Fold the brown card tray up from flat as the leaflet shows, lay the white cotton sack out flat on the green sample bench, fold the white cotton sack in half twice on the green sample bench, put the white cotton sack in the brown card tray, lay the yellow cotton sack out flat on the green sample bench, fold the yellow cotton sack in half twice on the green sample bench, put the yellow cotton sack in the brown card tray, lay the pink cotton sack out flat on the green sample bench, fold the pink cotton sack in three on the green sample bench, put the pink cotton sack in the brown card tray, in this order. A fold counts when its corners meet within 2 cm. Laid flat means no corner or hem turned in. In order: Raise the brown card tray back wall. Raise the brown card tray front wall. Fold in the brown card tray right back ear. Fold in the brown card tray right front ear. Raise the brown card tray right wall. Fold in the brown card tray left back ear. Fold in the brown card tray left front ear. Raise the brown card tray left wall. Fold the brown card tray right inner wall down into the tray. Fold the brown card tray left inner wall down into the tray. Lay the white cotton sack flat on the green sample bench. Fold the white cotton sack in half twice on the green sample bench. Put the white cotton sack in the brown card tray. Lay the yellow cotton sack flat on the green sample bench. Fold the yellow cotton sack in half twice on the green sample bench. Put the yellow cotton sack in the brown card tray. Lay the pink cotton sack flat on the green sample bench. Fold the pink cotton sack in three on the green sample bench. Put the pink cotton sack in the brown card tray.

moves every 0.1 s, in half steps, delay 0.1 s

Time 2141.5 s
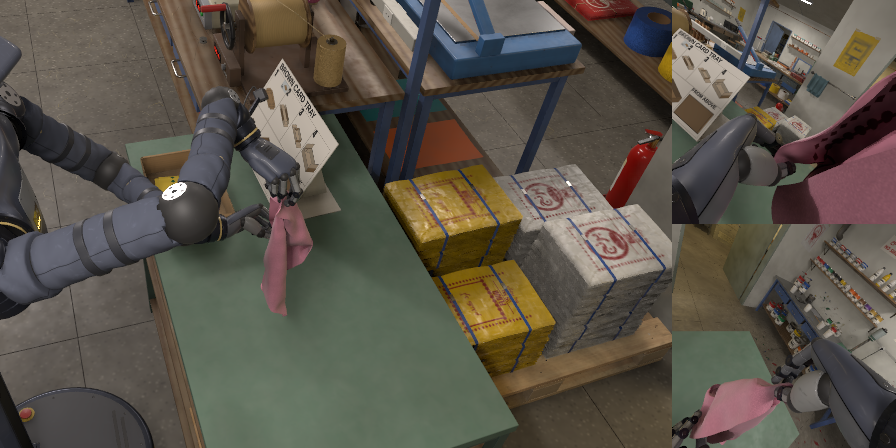C545 R498738503518598490586479453000t513539624i525552626m506557625r490543556l478542551e461689439 L499784519590537475469511405000t516461626i524450626m507450627r490460567l478461560e393785563

Lt501486495i498506498m498509496r500500498l501500498
Lt502478490i496510496m498513493r500500497l501500497
Lt503474489i496512495m498514492r500500497
Lr500500497l501500497
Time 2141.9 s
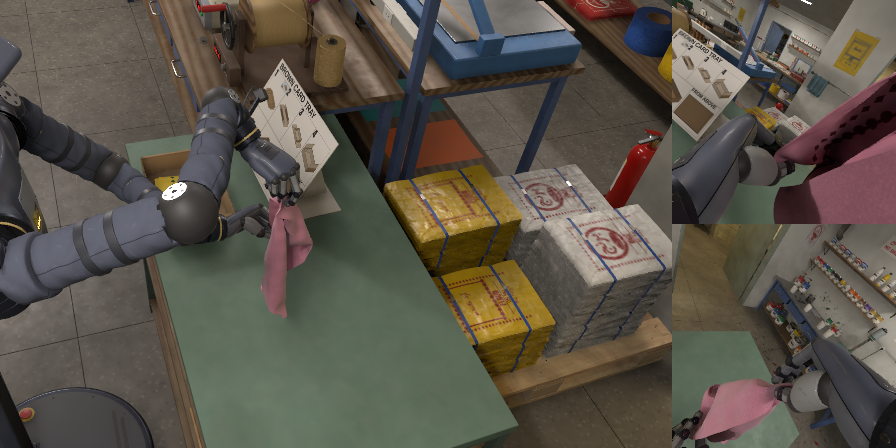C545 R498738503518598490586479453000t513539624i525552626m506557625r490543556l478542551e461689439 L499784519590537475469511405000t515460625i524451625m505451626r490460565l479461558e393785563

Lr500500497
Lr500500497l501500498
Lr500500497l500500498
Ll500500498
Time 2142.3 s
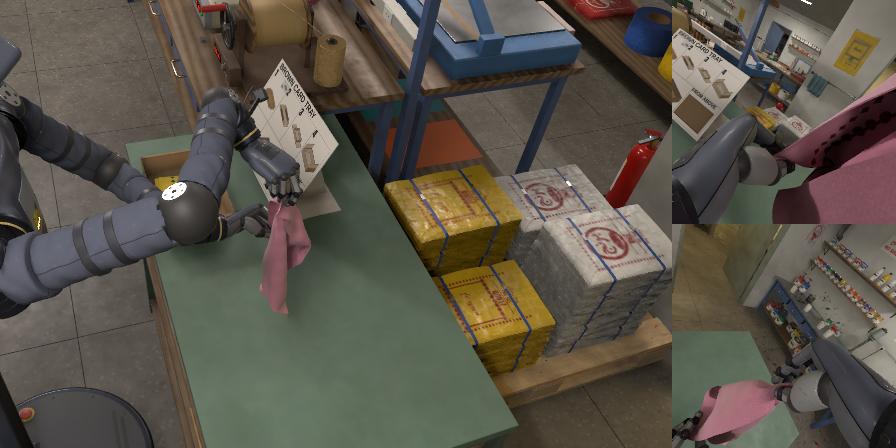C545 R498737503518598489586479453000t513539624i525552626m506557625r490543556l478542551e461689439 L499784519590537475469511405000t516459625i524451625m507453625r490460561l480461555e393785563

Lr500499497l500500498
Ll500499498
Lr500499498
Ll500499499
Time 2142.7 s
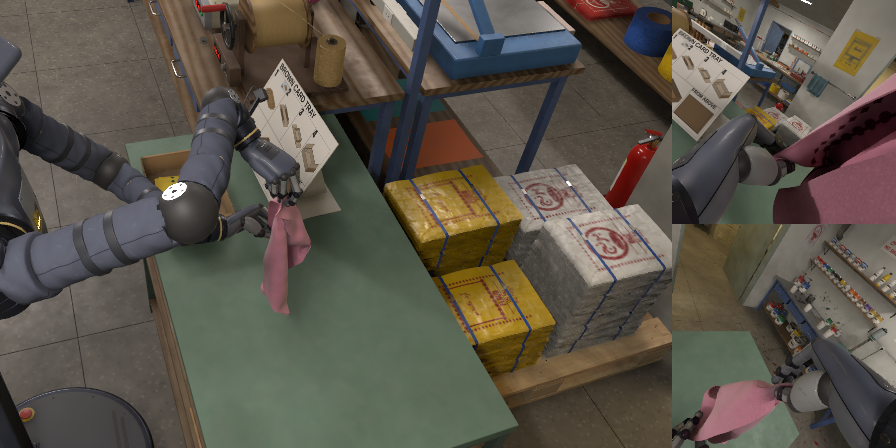C545 R498738503518598489586479453000t513539624i525552626m506557625r490543556l478542551e461689439 L499784519590537475469511405000t516459625i524451625m507453625r490459558l479460553e393785563

Lr499499499l500499499
hold
L497496504501502502500r500499499l500499499
R495498496501492502500e498490483 L490488512502508508500r500499499
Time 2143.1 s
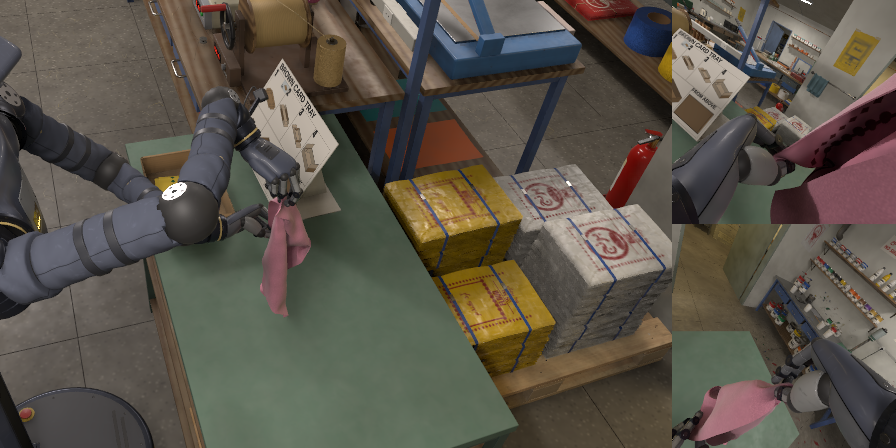C545 R498738503518598490586479453000t513539624i525552626m506557625r490543556l478542551e461689439 L499784519589537475469511405000t516459625i524451625m507453625r490459557l478459551e393785563

R491498491502482504500e495480469 L481478521505516515500
R488498486502474504500e494478454 L471464531509524522500r500499499
R486498480503470505500e498486443 L464456539511530526500e486448588
R486496480501466506500e500496439 L463454541510534529500
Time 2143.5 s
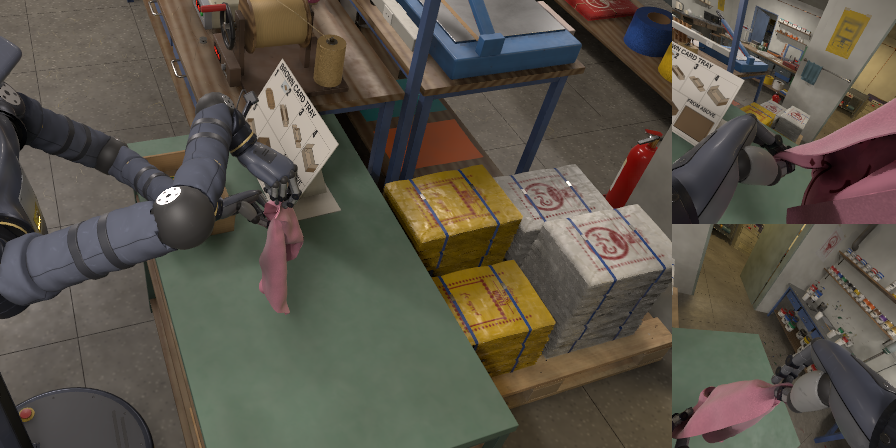C545 R497737500517598493592481466000t513539624i524552626m506557625r490543556l478542551e461686434 L494779525580550466455510411000t516459625i524451625m507453625r490458556l478458551e391781572

R486496482501466506500e500502439 L464454539511534530500
R486498480502468508500e499504440 L463450532515532530500
R481498480502470508500e500508442 L462448526517530529500
R477498481500470509500e502518447 L461444520521530528500
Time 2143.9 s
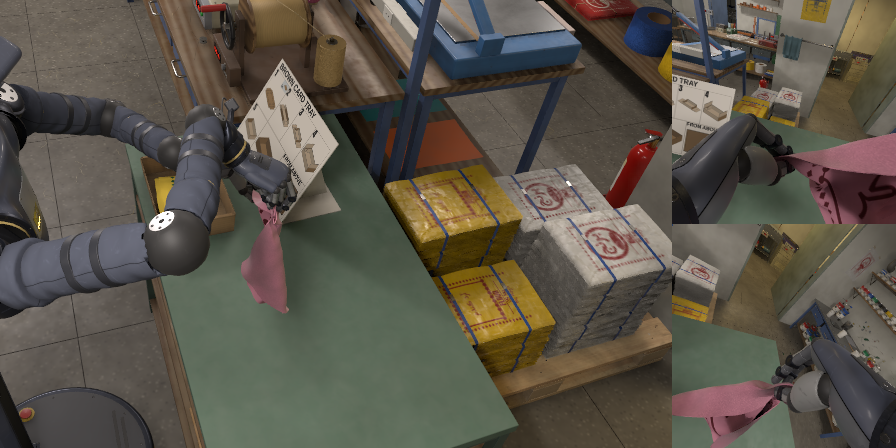C545 R493737497513599498599487490000t513539624i525552626m506557625r490543556l478542551e460686420 L485769532557569455434506425000t516459625i524451625m507453625r490457556l478458551e389767590

R475498481499470512500 L458442515523530527500
R477498482499472512500 L458442515523528528500
R476498483499472512500 L460444514523528528500
R473498482499472512500 L461446511525530528500
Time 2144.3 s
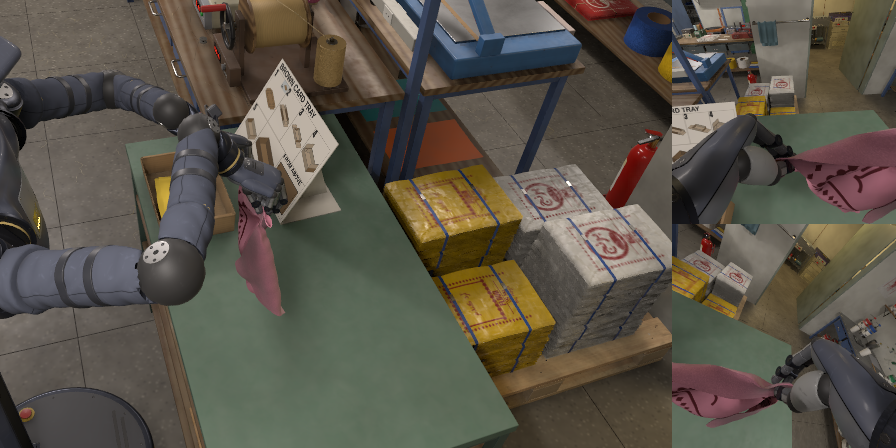C545 R488736493506600500599494512000t513539624i525552626m506557625r490543556l478542551e460689410 L475757536532585459418503442000t516459625i524451625m507453625r490457556l478458551e390751598

R473496482501472511500 L459444507524530526500
R468494481501472511500 L453442501525530523500
R463492481502470513500 L449440492527530522500
R459490481503470514500 L446440487528530519500
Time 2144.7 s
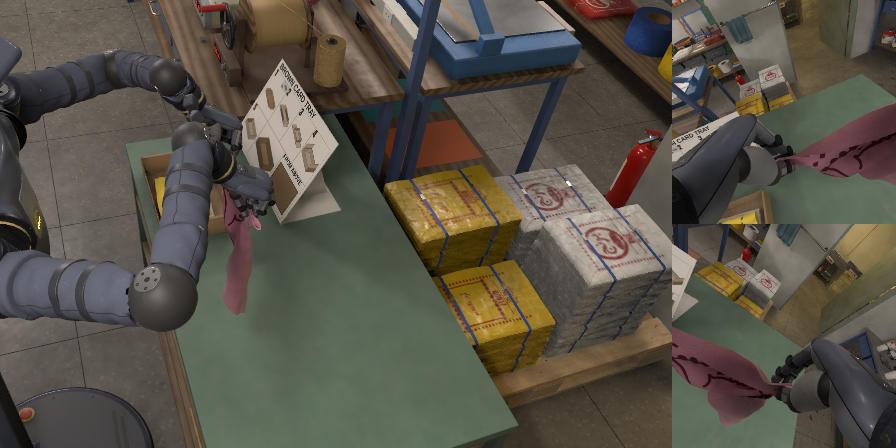C545 R480736489498600501594502533000t514539624i525552626m506556625r490543556l478542551e459692400 L464746537508596472408496462000t516459625i524451625m507453625r490457556l478458551e394738600

R460492480502474513500 L450444485527530518500e518422495
R468492485501478511500e493506481 L460454487521524514500e506422499
R478494491500484509500e491500482 L472468494513516509500e499442503
Re493498490 L487486500505508506500e499472503
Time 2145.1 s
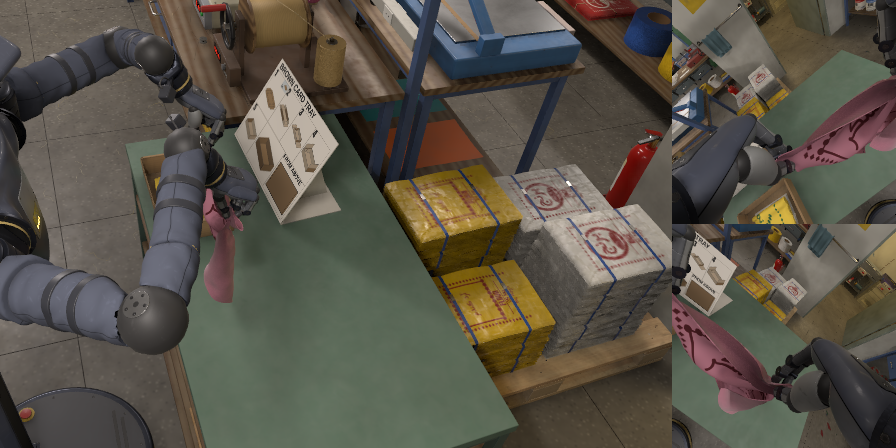C545 R472734486489599501586509550000t514539625i525553626m506556624r490543556l478542551e457694393 L454735535493599490403491479000t516459625i524451625m507453625r490457556l478458551e398722599

R499500498
hold
hold
hold
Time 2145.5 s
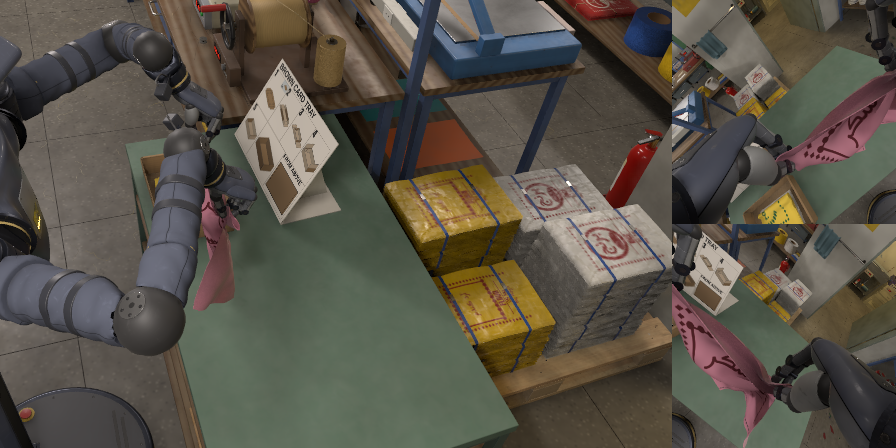C545 R471733486488599501585510552000t514539625i525553626m506556624r490543556l478542551e456694392 L452734535491599492402489482000t516459625i524451625m507453625r490457556l478458551e398718599

L500500500499498498500
hold
hold
hold
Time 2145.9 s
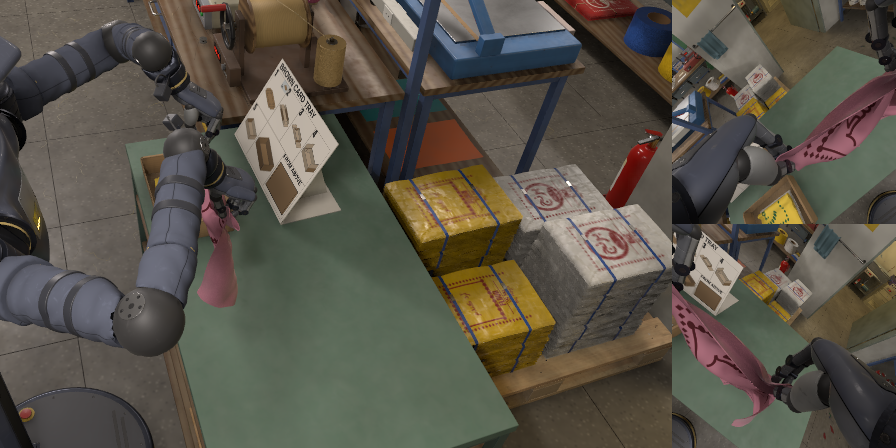C545 R471733486488599501585510552000t514539625i525553626m506556624r490543556l478542551e456694392 L452734535491599492402490482000t516459625i524451625m507453625r490457556l478458551e398718599

hold
hold
hold
hold
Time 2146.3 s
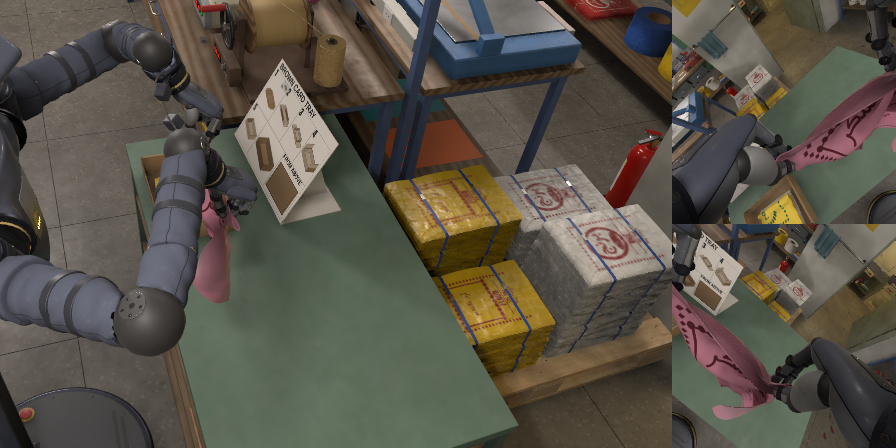C545 R471733486488599501585510552000t514539625i525553626m506556624r490543556l478542551e456694392 L452734535491599492402490482000t516459625i524451625m507453625r490457556l478458551e398718599

hold
hold
hold
hold
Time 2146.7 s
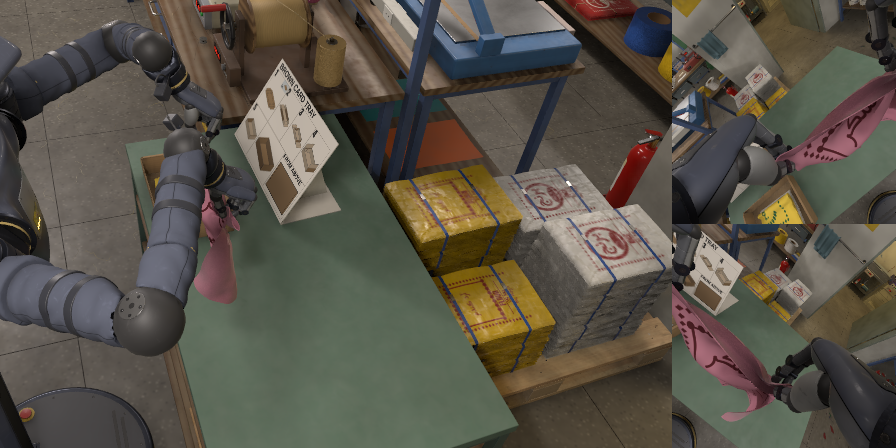C545 R471733486488599501585510552000t514539625i525553626m506556624r490543556l478542551e456694392 L452734535491599492402490482000t516459625i524451625m507453625r490457556l478458551e398718599

hold
hold
hold
hold
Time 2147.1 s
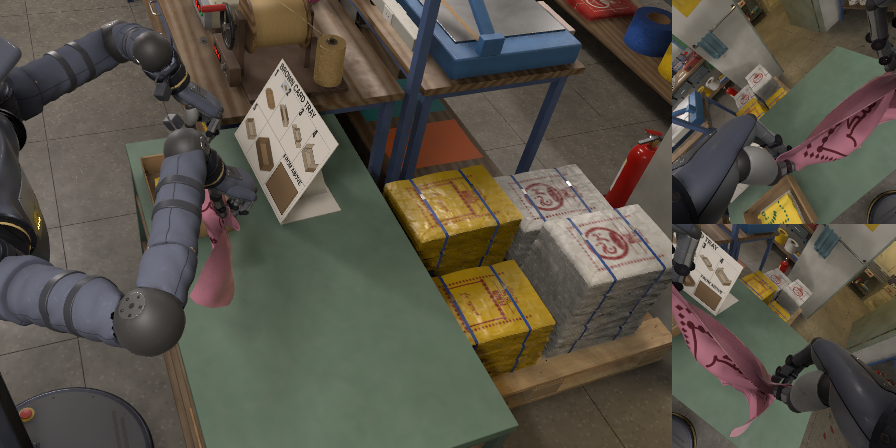C545 R471733486488599501585510552000t514539625i525553626m506556624r490543556l478542551e456694392 L452734535491599492402490482000t516459625i524451625m507453625r490457556l478458551e398718599

hold
hold
hold
hold
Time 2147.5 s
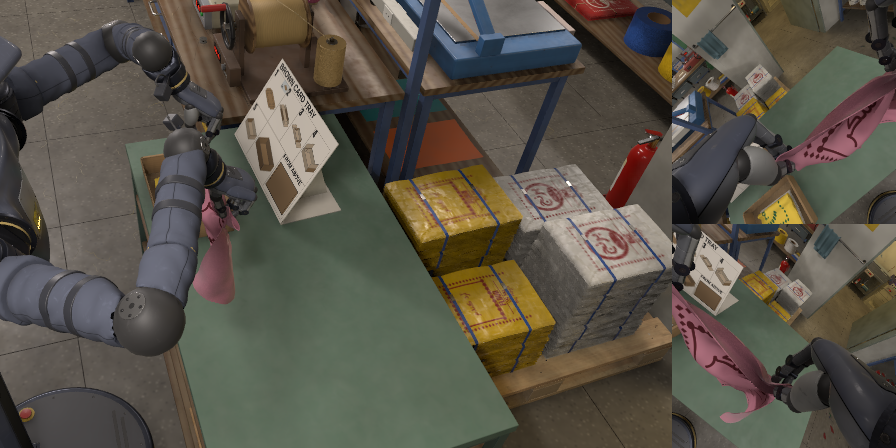C545 R471733486488599501585510552000t514539625i525553626m506556624r490543556l478542551e456694392 L452734535491599492402490482000t516459625i524451625m507453625r490457556l478458551e398718599

hold
hold
hold
hold
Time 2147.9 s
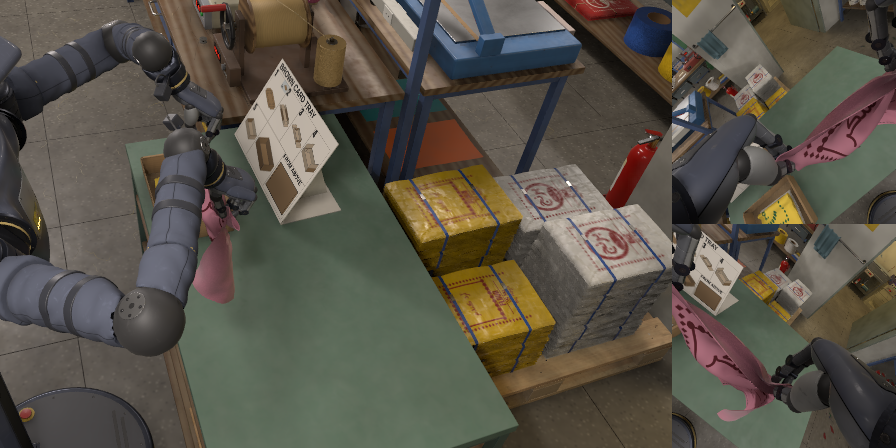C545 R471733486488599501585510552000t514539625i525553626m506556624r490543556l478542551e456694392 L452734535491599492402490482000t516459625i524451625m507453625r490457556l478458551e398718599

hold
hold
hold
hold
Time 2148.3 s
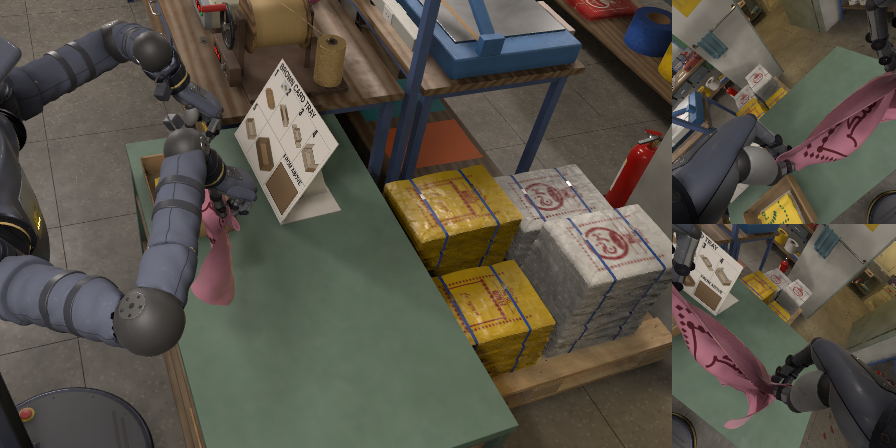C545 R471733486488599501585510552000t514539625i525553626m506556624r490543556l478542551e456694392 L452734535491599492402490482000t516459625i524451625m507453625r490457556l478458551e398718599

hold
hold
hold
hold
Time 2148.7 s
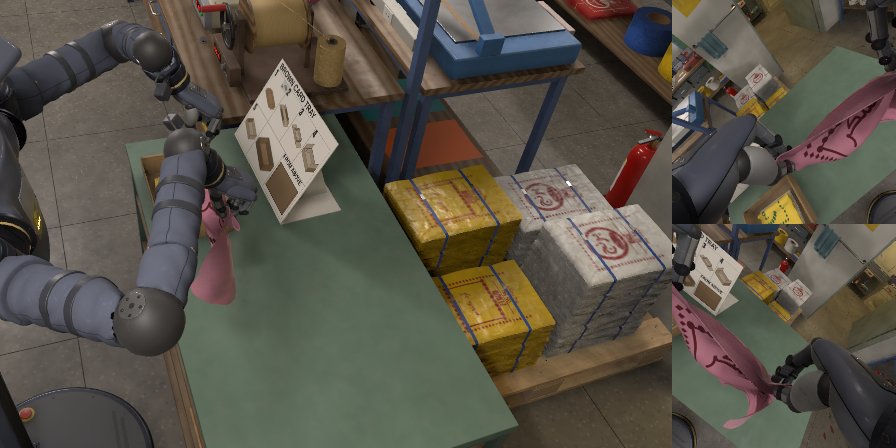C545 R471733486488599501585510552000t514539625i525553626m506556624r490543556l478542551e456694392 L452734535491599492402490482000t516459625i524451625m507453625r490457556l478458551e398718599

hold
hold
R510518506505506502500 L513502504501496497500e500496500
R522538516513510503500 L525504510504492494500e499484498
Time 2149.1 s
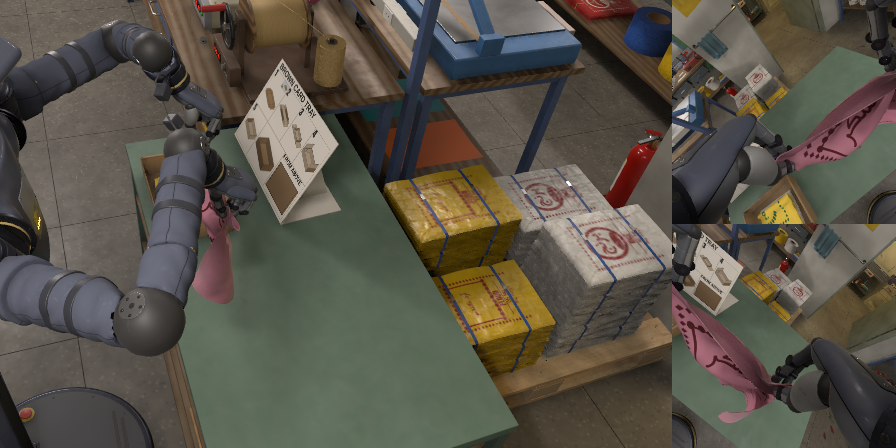C545 R472734486488599502585510551000t514539625i525553626m506556624r490543556l478542551e456694392 L453734535491599492402490481000t516459625i524451625m507453625r490457556l478458551e398718599

R534558527521514505500 L539506511507490492500e501478497
R541572535528518506500 L550508515508488489500e509488491
R539578541530520507500 L551508512508488489500e514496488
R531576543533520508500 L544508511507488492500
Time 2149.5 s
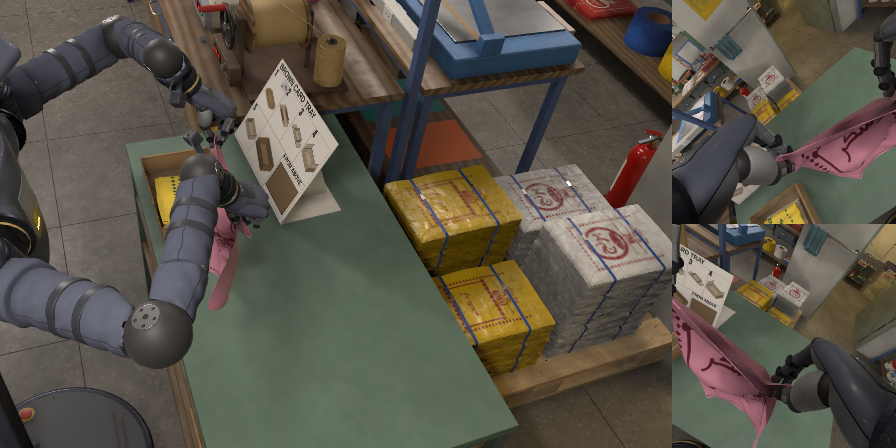C545 R478747493485597520590505543000t514539624i525553626m506556624r490543556l478542551e458701392 L462735538497600497404497474000t516459625i524451625m507453625r490457556l478458551e399715598

R520570548536516509500 L534504510505490493500
R510566551539514510500 L526502507502492495500
R504566552539514510500 L522502504500494496500
R501564551538514508500 L520504503500494496500
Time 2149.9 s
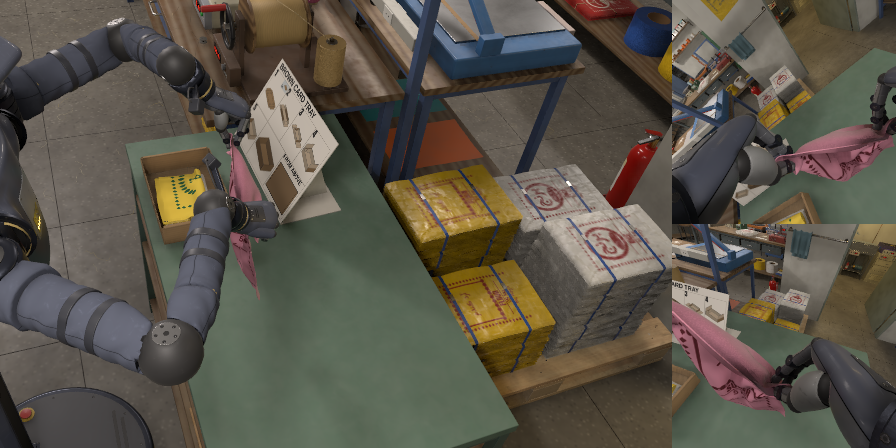C545 R482761504482587546594502534000t514539624i525553626m506556624r490543556l478542551e461714393 L469736540501600500406501467000t516459625i524451625m507454625r490457556l478458551e402715595

R501552542531510509500 L518504504501494497500
R502538530523508506500 L513502503501496497500
R501520515513506503500 L507500501
R498506505
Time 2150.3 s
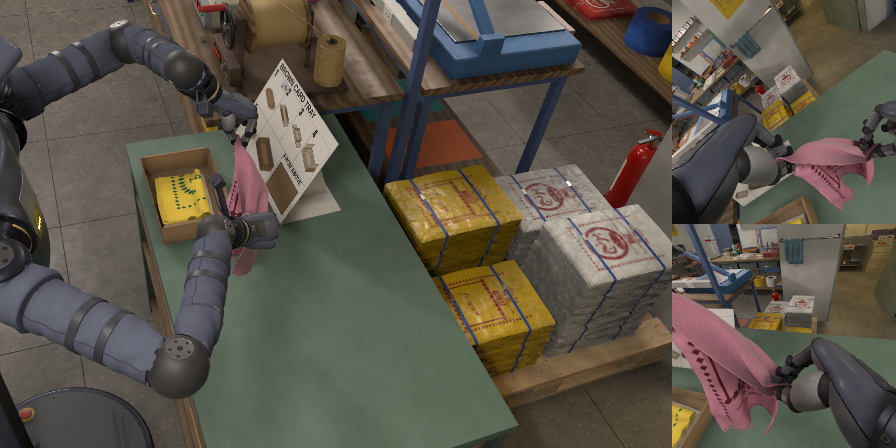C545 R483771513481575563596500528000t514539624i525553626m506556625r490543556l478542551e463727395 L473737540504600501407504464000t516459625i524451625m507454625r490457556l478458551e403715594

hold
hold
hold
Rt504521491i497490495m500492496l500500501
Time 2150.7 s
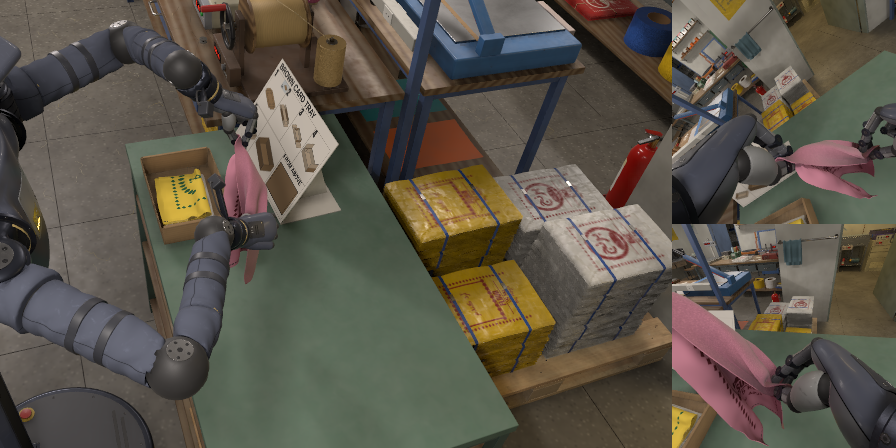C545 R482771513482575564596500527000t514539624i525553626m506556625r490543556l478542551e463729395 L473736540504600501407504464000t516459625i524451625m507454625r490457556l478458551e403715594

Rt502506497i499501499m500502499r500498504
Rt501487500i500515500m500514501r500496505l501499504
Rt501479500i499521500m500518501r500498508l501496506
Rt501477501i499520500m500516501l501498507
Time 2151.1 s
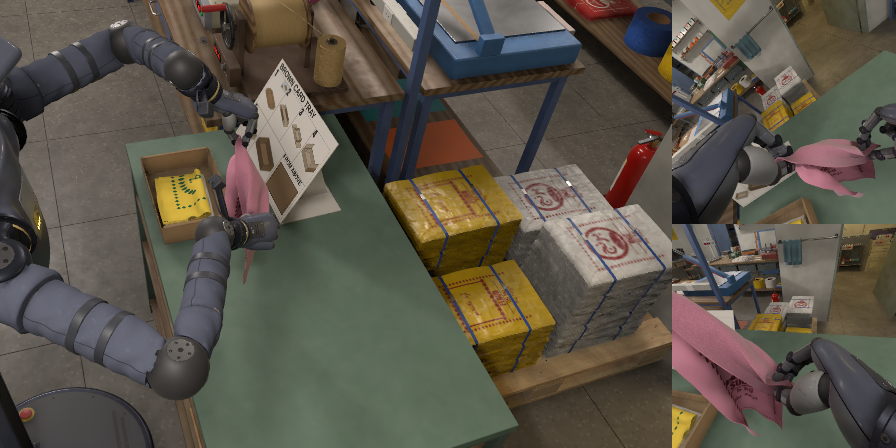C545 R483771513482575564596500527013t515535624i524561626m506565625r490540560l478541553e463729395 L473737540504600501407504464000t516459625i524451625m507454625r490457556l478458551e403715594

Rt500488500i499511500m500507500
Ri500503500r500500502l500500502
R500500500l500500501
hold
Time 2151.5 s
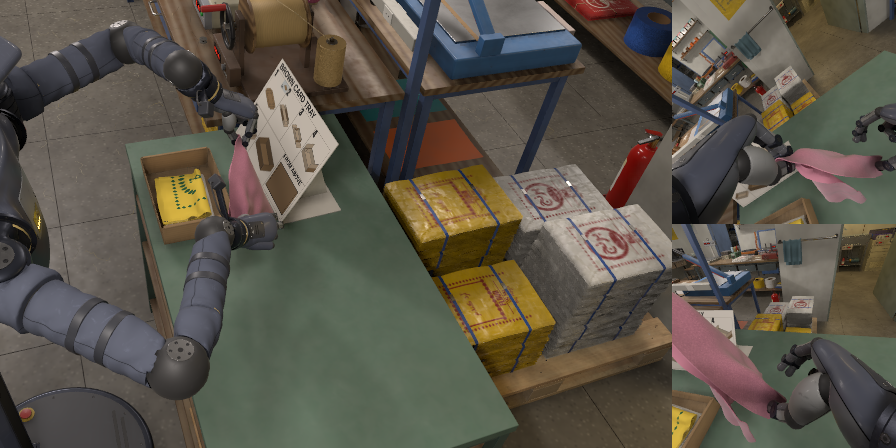C545 R483771513482575564596500527043t515518624i524576626m507575625r490540565l478539559e463729395 L473737540504600501407504464000t516459625i524451625m507454625r490457556l478458551e403715594

hold
hold
hold
hold
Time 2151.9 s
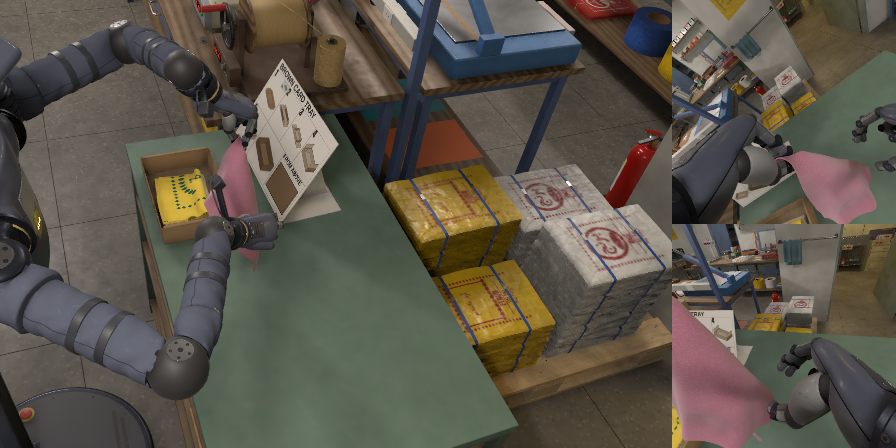C545 R483771513482575564596500527043t515518624i524575626m507575625r490540566l478539559e463729395 L473736540504600501407504464000t516459625i524451625m507454625r490457556l478458551e403715594

hold
R503498492503500501500
R507496478508502503500
R513496460515504503500e476506454
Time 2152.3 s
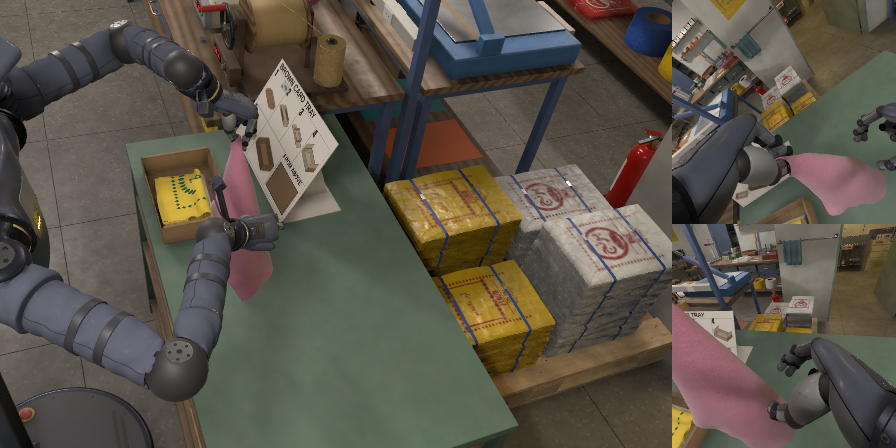C545 R483770512482574565596500527043t515518624i524575626m507575625r490540566l478539559e462729395 L473737540504600500407504464000t516459625i524451625m507454625r490457556l478458551e403715594

R517498440522506504500e463508431
R515508427526506507500e450520420
R510528423526504507500e443532424
R506542423523504506500e440534430
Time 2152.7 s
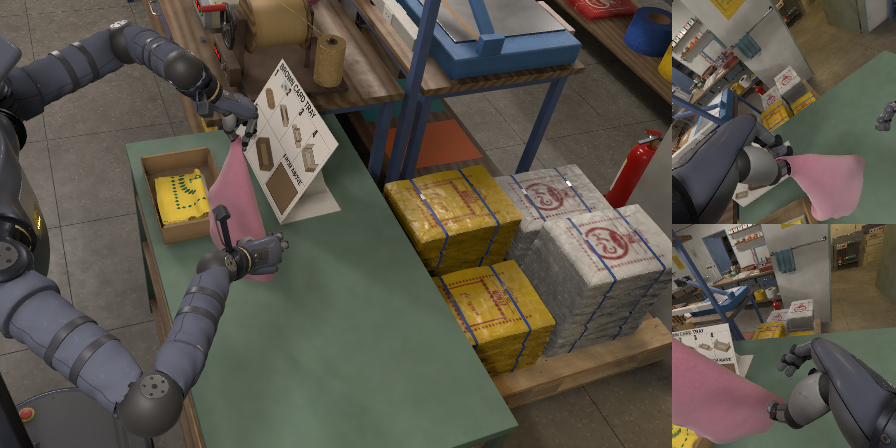C545 R486771500482561577597500523043t515518624i524575626m506575625r490540566l478539559e455731381 L473737540504600500407504464000t516459625i524451625m507454625r490457556l478458551e403715594

R502548425522506504500e439532437
R501544432522506504500e443532450
R500534446518504504500e452530464 L498500501
R500522464e467524479
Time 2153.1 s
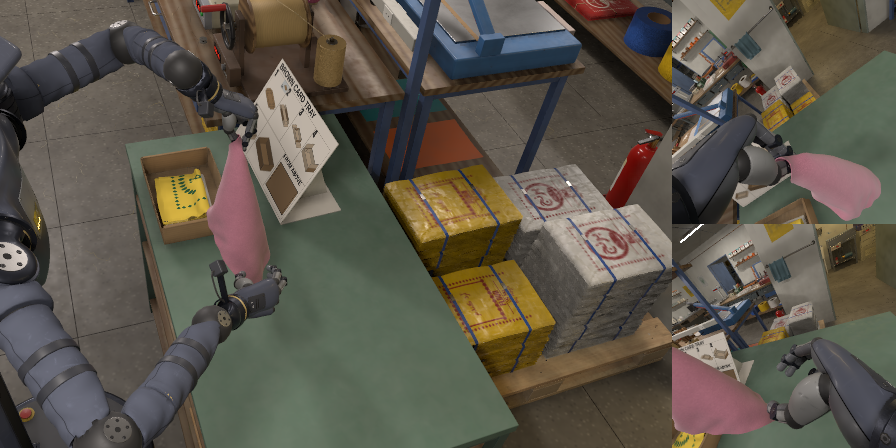C545 R487780484483547587598500519043t515518624i524575626m506575625r490540566l478539559e442738368 L473737540504600500407504464000t516459625i524451625m507454625r490457556l478458551e403715594

R501510484503500501500e484512490
Re497502499
hold
hold
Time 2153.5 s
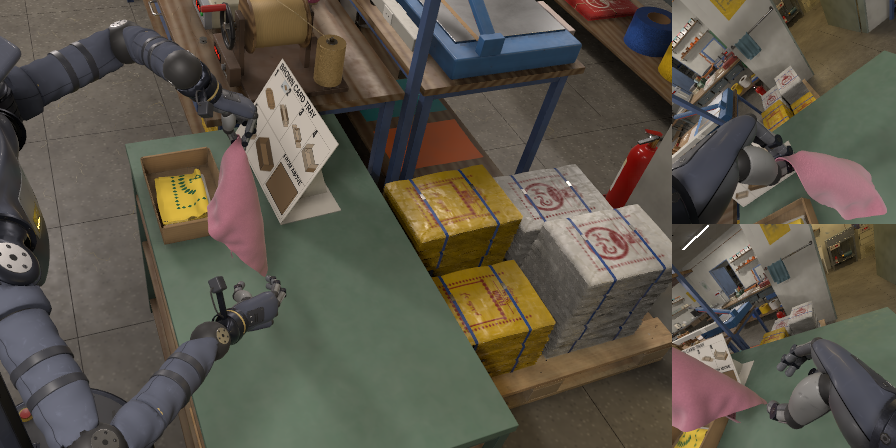C545 R487782481483545588598500519043t515518624i524575626m506575625r490540566l478539559e437741365 L473736540504600501407504464000t516459625i524451625m507454625r490457556l478458551e403715594

hold
hold
hold
hold
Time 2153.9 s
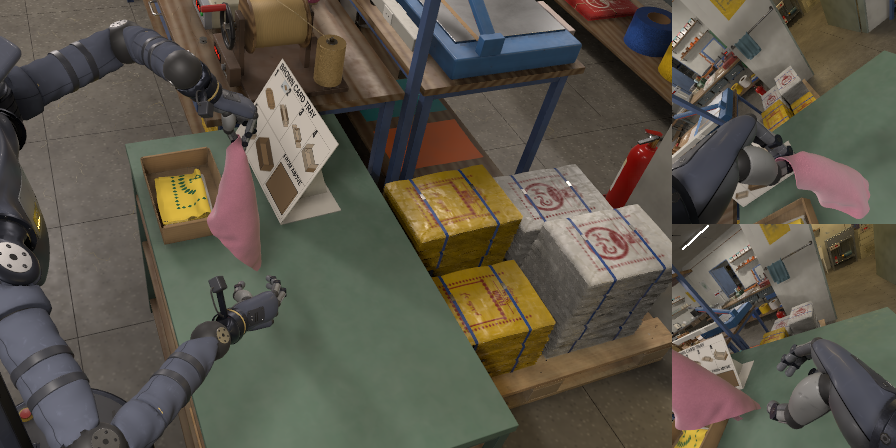C545 R487782481483545588598500519043t515518624i524575626m506575625r490540566l478539559e437741365 L473737540504600501407504464000t516459625i524451625m507454625r490457556l478458551e403715594

hold
hold
hold
hold
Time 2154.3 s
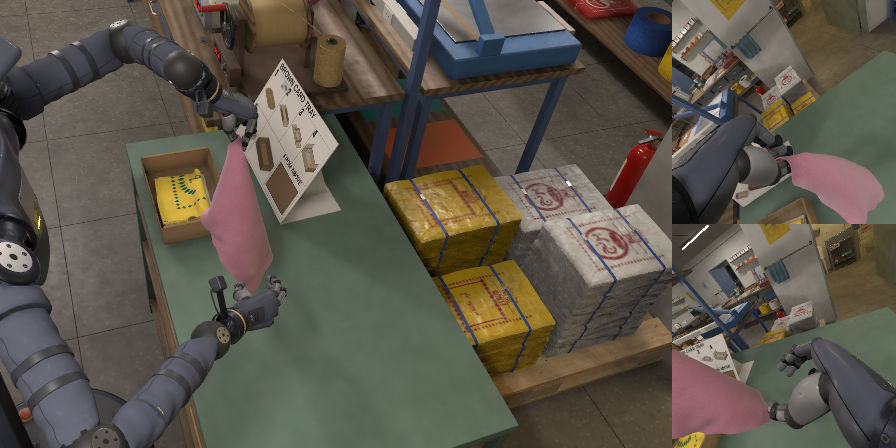C545 R487782481483545588598500519043t515518624i524575626m506575625r490540566l478539559e437741365 L473737540504600500407504464000t516459625i524451625m507454625r490457556l478458551e403715594

hold
hold
hold
hold
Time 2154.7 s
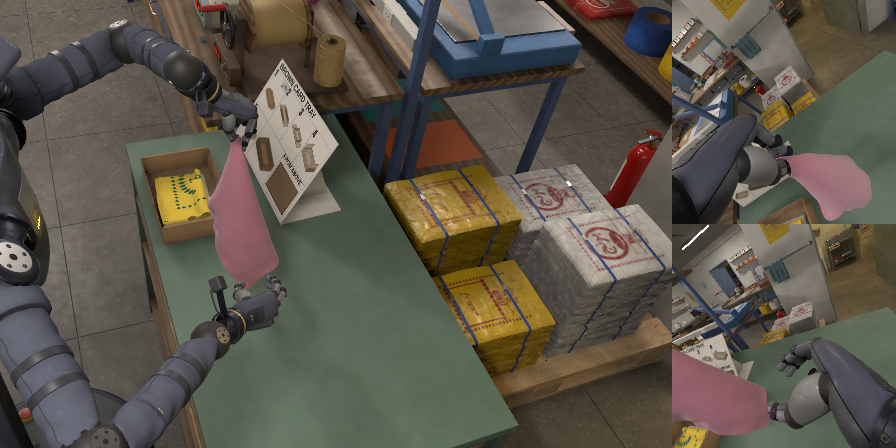C545 R487782481483545588598500519043t515518624i524575626m506575625r490540566l478539559e437741365 L473737540504600501407504464000t516459625i524451625m507454625r490457556l478458551e403715594

hold
hold
hold
hold
